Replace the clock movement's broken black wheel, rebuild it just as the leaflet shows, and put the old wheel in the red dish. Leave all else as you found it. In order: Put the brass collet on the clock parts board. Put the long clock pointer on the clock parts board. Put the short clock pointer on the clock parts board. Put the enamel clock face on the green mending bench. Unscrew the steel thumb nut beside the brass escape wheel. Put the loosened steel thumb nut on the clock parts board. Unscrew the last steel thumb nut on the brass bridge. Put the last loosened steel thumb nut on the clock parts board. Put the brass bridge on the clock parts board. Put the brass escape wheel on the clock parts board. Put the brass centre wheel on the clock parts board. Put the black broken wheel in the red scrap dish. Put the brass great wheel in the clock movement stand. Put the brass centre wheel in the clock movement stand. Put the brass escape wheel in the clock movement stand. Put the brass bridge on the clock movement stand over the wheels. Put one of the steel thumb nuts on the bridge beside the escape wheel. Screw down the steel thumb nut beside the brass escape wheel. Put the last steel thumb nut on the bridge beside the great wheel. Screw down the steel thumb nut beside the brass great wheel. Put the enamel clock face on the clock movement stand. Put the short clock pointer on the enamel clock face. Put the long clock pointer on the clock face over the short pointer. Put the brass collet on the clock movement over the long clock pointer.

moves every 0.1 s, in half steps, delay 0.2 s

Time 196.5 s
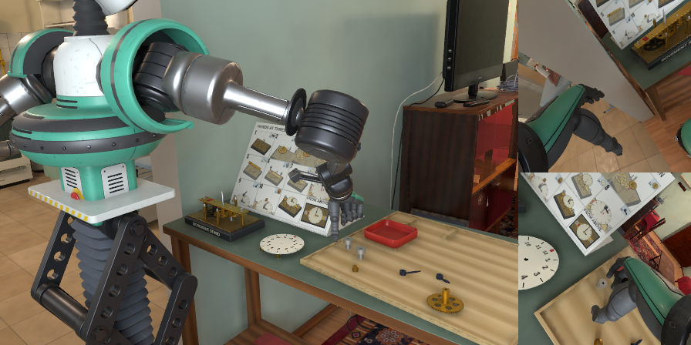C517 R544623529501600502542498591037t516508619i516578609m506543575r490540566l479539560e527536429 L388612595500600500432500427096t515512623i521394624m504394625r487393622l472396602e322557510

R418480559501512498500t499502503i501494498m500500498r500500499l500500499
R418482559501510498500t500502497i500499499m499500500r500500501l499500500
R418482559501510498500t500503497i500498499m500500499r500500499l500500499
R416482558499512497500t500498497i500502500m500500501r500500501l501500500
R416482558499512497500t500498500i500500501l501500500e488534578
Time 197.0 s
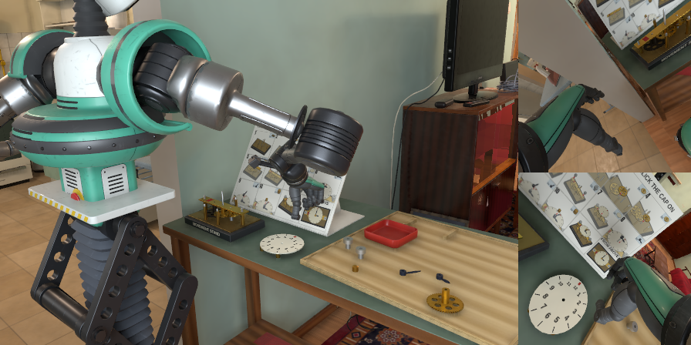C517 R522618545503600503551496586027t515517609i516575607m506543574r490540566l478539559e527545440 L388611595500600500432500427096t515512623i521394624m504394625r487393622l472396602e322557510

R415482560501510498500t500503499i500497500m500500499r500500499l500500499
R418480559501510498500t501508498i501493498m500500497r500500497l500500497
R416482558501510498500t501501498i500502500m500500501r500500501l500500501
R416482558501510498500m500500502r500500501e463526589
R416484558501512498500l500500502e457520593
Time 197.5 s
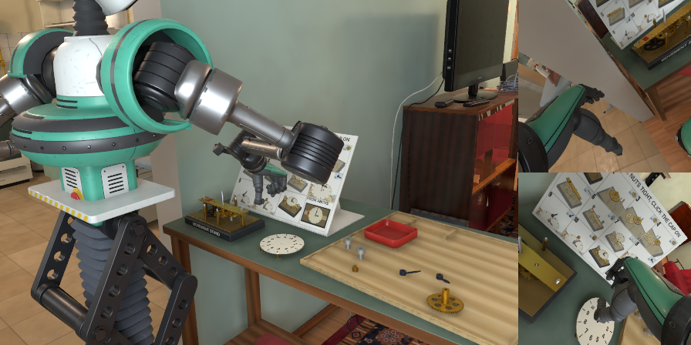C517 R499612561505600503560495580021t516521607i517571606m506543572r490540564l479539557e523555461 L388612595500600500432500427096t515512623i521394624m504394625r487393622l472396602e322557510

R418486559501512498500e449520590
R416488558501510498500e440518586
R421492554501510498500e438512577
R432498547501508498500e441506563
R451512534501506498500e453508542
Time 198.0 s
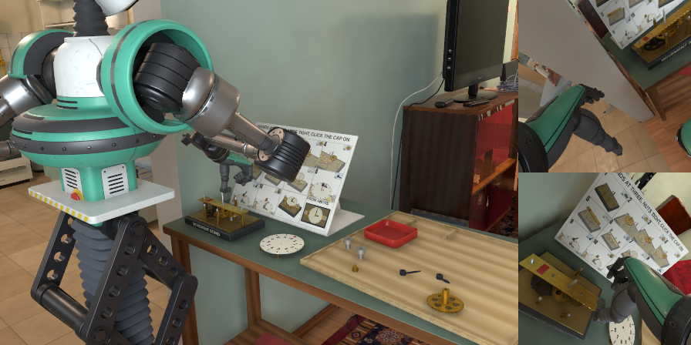C517 R476609577506600503568494573027t516517606i516576607m506543575r490540566l479539560e510561485 L388612595500600500432500427096t515512623i521394624m504394625r487393622l472396602e322557510

R474532517e469510519
R492544507e482512504
R499542502e490512497
R500534500e493510496
R500520500
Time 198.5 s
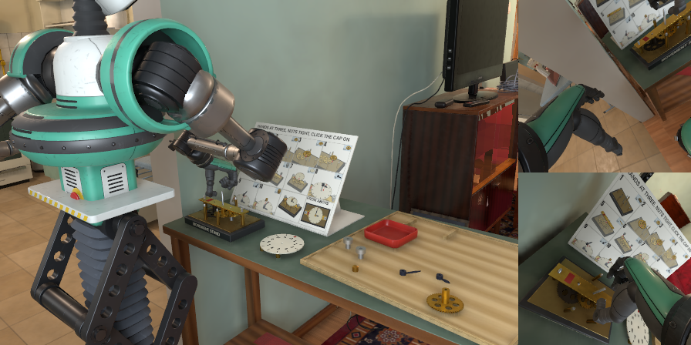C517 R467616583507600503571493570027t516517606i516576607m506543575r490540566l479539560e498563495 L387612595500600500432500427096t515512623i521394624m504394625r487393622l472396602e322557510

R500508500
hold
hold
hold
R500500500
hold
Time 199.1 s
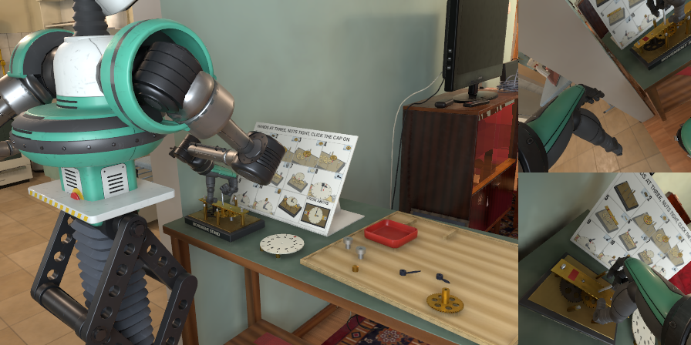C517 R467620583507600503571493570027t516517606i516576607m506543575r490540566l479539560e497565494 L388612595500600500432500427096t515512623i521394624m504394625r487393622l472396602e322557510

hold
R498512499
R498524499
R498526499
R498520499t500503500i500497500
R500514500t500505500i500495500
hold
